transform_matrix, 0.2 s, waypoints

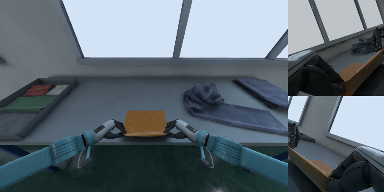R 428 -113 62, 21 59 -78, 79 37 49, 0, tips 16 37 126, 21 51 126, 4 50 126. L 427 101 63, 21 -60 -77, -79 37 -49, 0, tips 15 -38 126, 21 -51 126, 6 -50 125. Base. Head 0 40. Camera 182 0 501, 77 0 -64, 0 -100 0
right matrix: -0.580 0.787 0.211 0.428 0.716 0.369 0.593 -0.113 0.389 0.495 -0.777 0.062; gripper: 0.000; thumb: 0.016 0.037 0.126; index: 0.021 0.051 0.126; middle: 0.004 0.050 0.126
left matrix: -0.581 -0.787 0.205 0.427 -0.711 0.369 -0.598 0.101 0.395 -0.494 -0.775 0.063; gripper: 0.000; thumb: 0.015 -0.038 0.126; index: 0.021 -0.051 0.126; middle: 0.006 -0.050 0.125
base: 0.000 0.000 0.000
head: 0.000 0.699

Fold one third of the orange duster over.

right matrix: -0.532 0.844 0.063 0.436 0.708 0.403 0.580 -0.115 0.464 0.353 -0.812 0.073; thumb: 0.017 0.066 0.114; index: 0.019 0.033 0.118; middle: 0.004 0.042 0.121
left matrix: -0.534 -0.844 0.059 0.435 -0.704 0.405 -0.584 0.102 0.469 -0.353 -0.810 0.073; thumb: 0.018 -0.072 0.110; index: 0.019 -0.029 0.115; middle: 0.005 -0.041 0.120
